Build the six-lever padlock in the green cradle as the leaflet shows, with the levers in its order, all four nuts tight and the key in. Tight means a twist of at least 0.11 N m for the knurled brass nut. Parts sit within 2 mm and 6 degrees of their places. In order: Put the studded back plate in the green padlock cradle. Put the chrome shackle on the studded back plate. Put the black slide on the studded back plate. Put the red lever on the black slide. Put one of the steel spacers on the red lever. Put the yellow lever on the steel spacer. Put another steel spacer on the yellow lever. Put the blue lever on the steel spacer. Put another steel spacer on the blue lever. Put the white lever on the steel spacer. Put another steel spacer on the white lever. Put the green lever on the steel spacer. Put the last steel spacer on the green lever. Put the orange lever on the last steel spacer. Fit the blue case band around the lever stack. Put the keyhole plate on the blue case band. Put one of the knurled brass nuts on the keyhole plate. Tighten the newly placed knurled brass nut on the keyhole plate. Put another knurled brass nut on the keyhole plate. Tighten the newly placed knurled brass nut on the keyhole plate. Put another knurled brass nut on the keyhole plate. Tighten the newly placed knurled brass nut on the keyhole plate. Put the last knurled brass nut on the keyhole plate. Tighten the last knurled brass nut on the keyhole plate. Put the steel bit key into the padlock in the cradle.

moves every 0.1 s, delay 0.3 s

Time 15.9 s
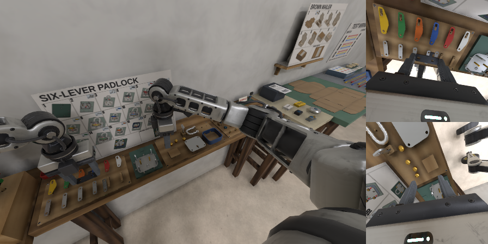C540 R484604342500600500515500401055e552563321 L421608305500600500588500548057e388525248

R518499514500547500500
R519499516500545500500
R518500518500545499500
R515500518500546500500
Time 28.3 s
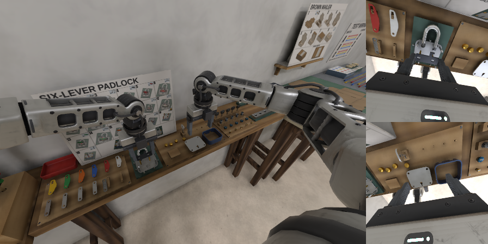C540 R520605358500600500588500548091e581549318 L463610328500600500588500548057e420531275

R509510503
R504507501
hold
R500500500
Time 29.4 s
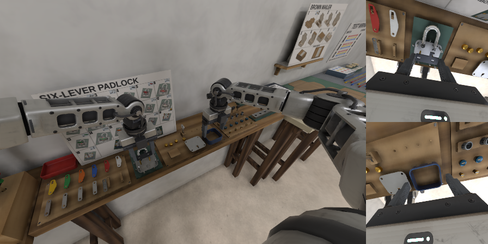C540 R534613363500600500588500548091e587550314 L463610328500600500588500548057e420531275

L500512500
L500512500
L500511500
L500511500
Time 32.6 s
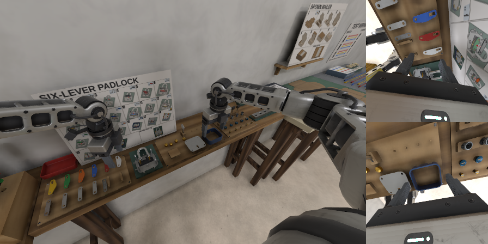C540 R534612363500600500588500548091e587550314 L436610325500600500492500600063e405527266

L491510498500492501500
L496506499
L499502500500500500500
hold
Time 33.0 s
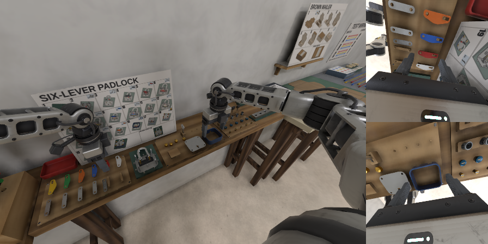C540 R534612363500600500588500548091e587550314 L427614323500600500453500589063e401529263

hold
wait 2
L500504501
L499508501500499500500
L499509501
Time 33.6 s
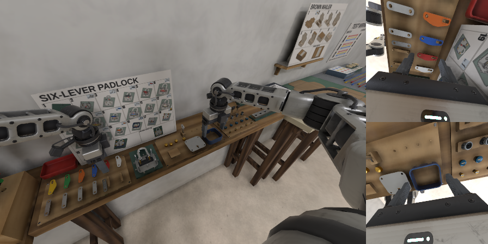C540 R534612363500600500588500548091e587550314 L426615323500600500453500588063e401530263

L500508501
L500505500
hold
hold
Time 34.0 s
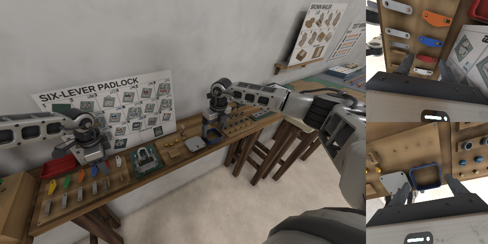C540 R534612363500600500588500548091e587550314 L426618324500600500452500588063e401532263

L500500500500500500489
hold
hold
L500499500500500500494
hold
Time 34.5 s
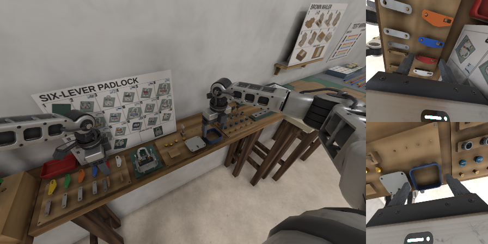C540 R534612363500600500588500548091e587550314 L426619324500600500452500588058e401533264

L500500500
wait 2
L500493500e500494500
L502487500500502500500e500488499
L509485501500511500500
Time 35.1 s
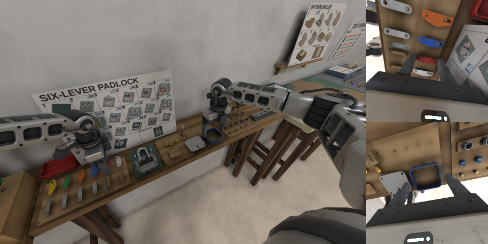C540 R534612363500600500588500548091e587550314 L426619324500600500452500588055e401532264

L518486502500522500500
L529485504500533500500
L536485505500541500500
L536488505500544500500
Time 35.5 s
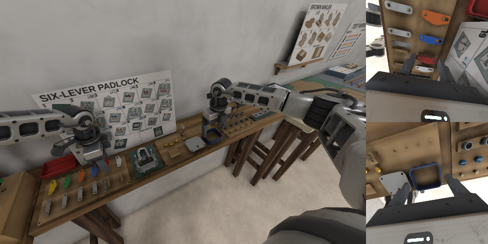C540 R534612363500600500588500548091e587550314 L427615324500600500459500591055e402529264

L534493504500544500500
L535498504500544500500
L537500504500545500500
L535500505500544500500
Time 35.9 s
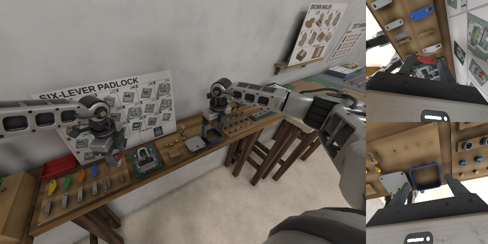C540 R534612363500600500588500548091e587550314 L441609326500600500515500599055e407528268

L529501504500540500500e520504510
L520504502500526500500e515503507
L512507501500511500500e510502504
L505505501500503499500e504503502
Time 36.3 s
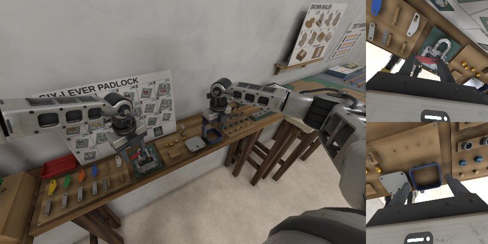C540 R534612363500600500588500548091e587550314 L457608327500600500574500568055e416530273

hold
hold
hold
hold
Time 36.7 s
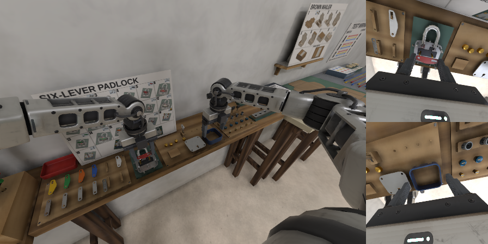C540 R534613363500600500588500548091e587550314 L463610328500600500588500548055e421531275

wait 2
L500505500500500501500
L500511499
L501514499
L500514500
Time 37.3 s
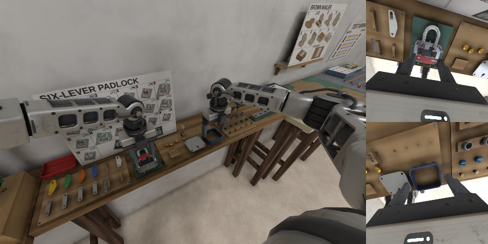C540 R534613363500600500588500548091e587550314 L463610328501600500588500548055e421532275

L500513500
L500512500
L500508500
hold
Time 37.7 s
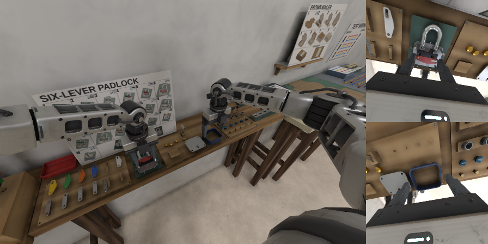C540 R534613363500600500588500548091e587550314 L463616328500600500588500548055e422535275

hold
hold
L500499500500500500514
L500499500500500500506
L500500500
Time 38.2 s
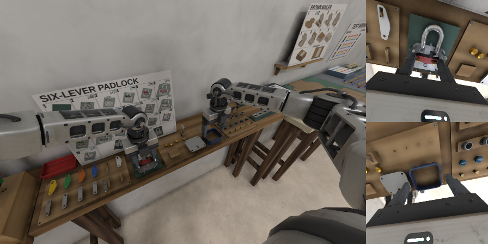C540 R534613363500600500588500548091e587550314 L463619328500600500588500548055e422537275

hold
hold
hold
L500493500
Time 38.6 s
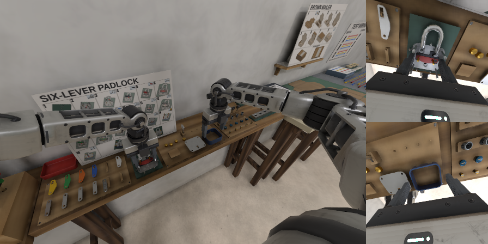C540 R534613363500600500588500548091e587550314 L463619328500600500588500548061e422537275

L500484500
L496476498
L491474493
L477483484
L463494474
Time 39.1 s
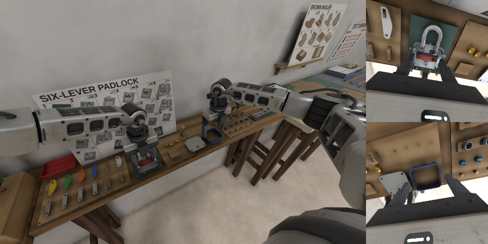C540 R534613363500600500588500548091e587550314 L463616328500600500588500548061e422535275

L455501469
L454504467500500499460
L455508468e463495468
L457511470
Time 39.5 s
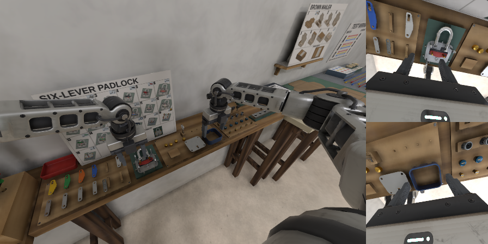C540 R534613363500600500588500548091e587550314 L453608321499600500588500548061e410528269

L465510476
L474508482
L484509488
L492510494
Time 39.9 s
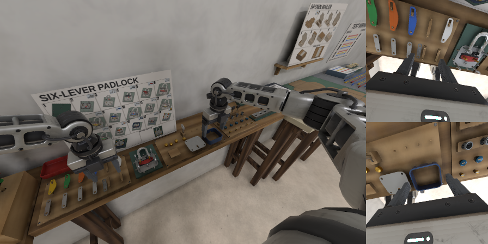C540 R534612363500600500588500548091e587550314 L434611307501600501588499548061e393526255

L497506498
L499502499
hold
hold
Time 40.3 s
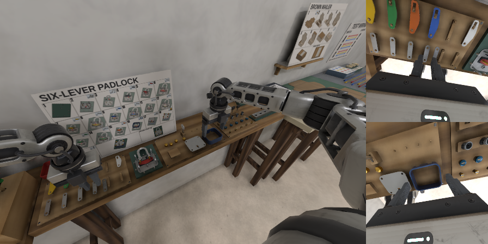C540 R534612363500600500588500548091e587550314 L426615302501600500588499548021e388528249

hold
L499504500
L499507500500500501500
L499509500
L500507500
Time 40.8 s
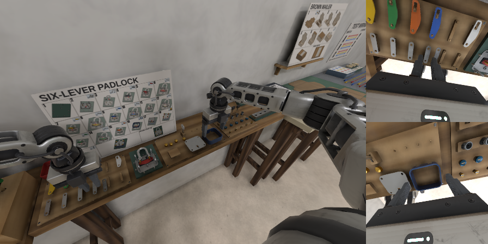C540 R534612363500600500588500548091e587550314 L426616302500600500588500548021e388528249

L500504500
hold
hold
L500500500500500500488
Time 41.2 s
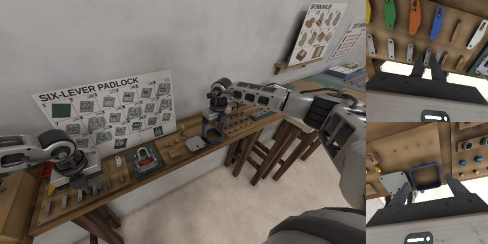C540 R534612363500600500588500548091e587550314 L425619301500600500588500548021e388529250

hold
hold
L500500500500500500497
hold
L500500500500500500496
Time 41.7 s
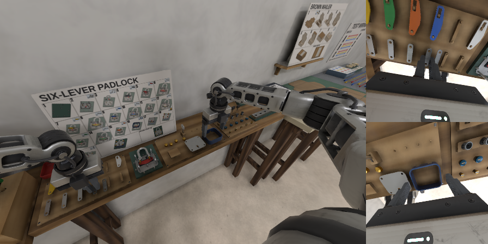C540 R534612363500600500588500548091e587550314 L425619301499600500588500548011e388530250

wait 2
L500493500
L501487501500498500500
L509487507500490500500
L518490513499479500500
L528490520500467500500e520494523
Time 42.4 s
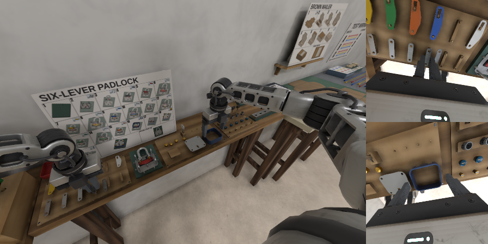C540 R534612363500600500588500548091e587550314 L425617302499600500588500548012e388529250

L535488525500458500500e526493527
L538488527501454500500
L539490527501453500500
L539493527501454499500
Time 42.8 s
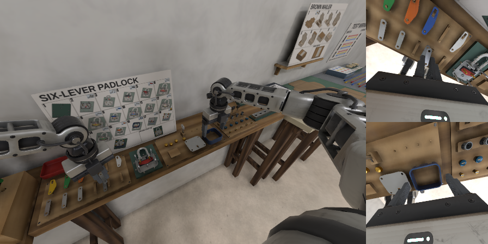C540 R534612363500600500588500548091e587550314 L435612308499600500563501577012e393527255

L538496527500455499500
L534498525500458500500
L529500521501463500500
L520504514501475500500
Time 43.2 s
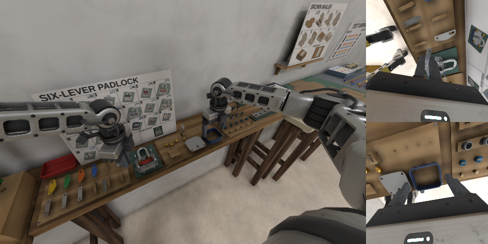C540 R534612363500600500588500548091e587550314 L452608320500600500498500600012e407526267

L511507508501488500500
L504505503
hold
L500500500500500500500
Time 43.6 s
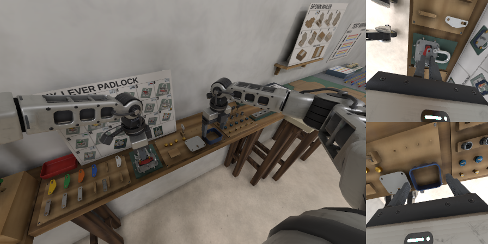C540 R534612363500600500588500548091e587550314 L463609328500600500454500589012e420529275

hold
hold
hold
hold
L500504500
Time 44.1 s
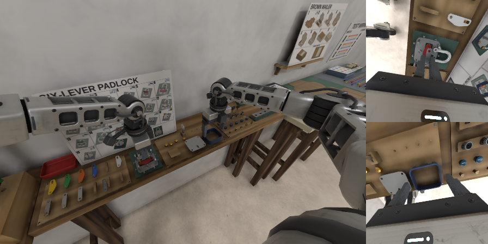C540 R534612363500600500588500548091e587550314 L463610329500600500452500588012e422530275

L500509500499500500500
L500512500
L500512500
L500511500
L500510500
hold
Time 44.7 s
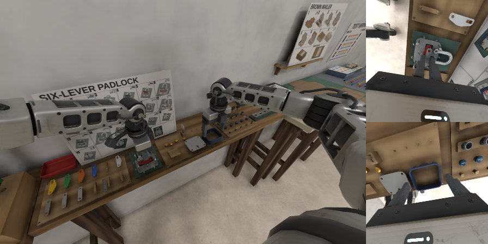C540 R534612363500600500588500548091e587550314 L463613329500600499452501588012e422532276

hold
hold
L500500500
L500500500500500500514
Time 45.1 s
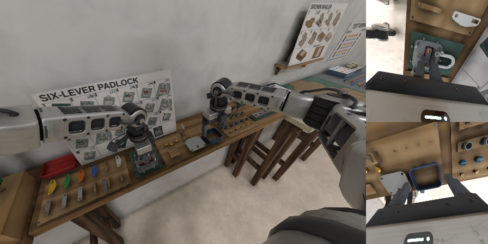C540 R534612363500600500588500548091e587550314 L463617328500600499452501588012e423534276

L500500500500500500505e501497501
Le501496501
hold
hold
hold
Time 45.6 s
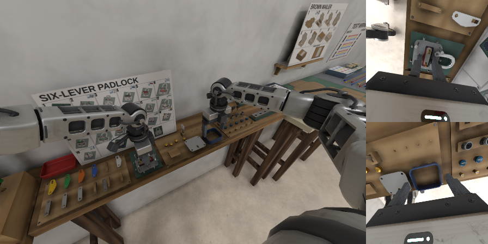C540 R534612363500600500588500548091e587550314 L463617328500600499452500588024e423534276

L500492500
L498484500
L490479497
L480479493
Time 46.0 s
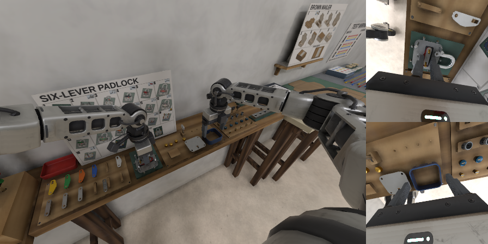C540 R534613363500600500588500548091e587550314 L463617328500600499452501588017e423534276

L464487488
L451496483
L443502481
L442503481500501500540
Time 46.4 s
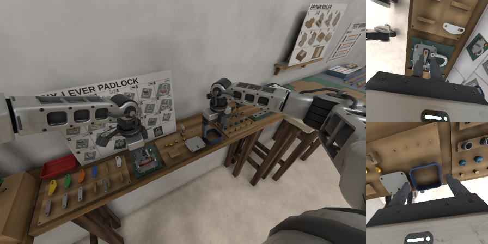C540 R534613363500600500588500548091e587550314 L457609327500600500452500588017e418528274

L442505480500501500540
L442505480500500500540e469498470
L443506480500500500514
L443506480
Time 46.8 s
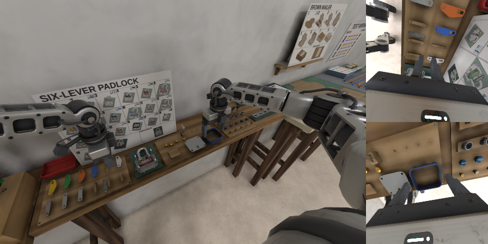C540 R534613363500600500588500548091e587550314 L432609318500600500453500588035e401526263

L444506480
L448506482
L458505486
L468504490
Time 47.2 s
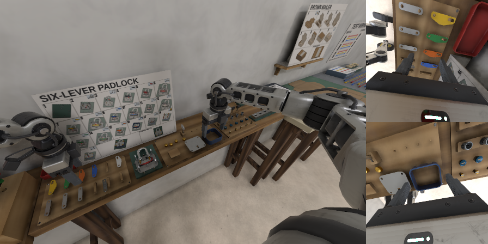C540 R534613363500600500588500548091e587550314 L407612309501600500453500588064e388526249

L480505494
L489507496
L495506498
hold
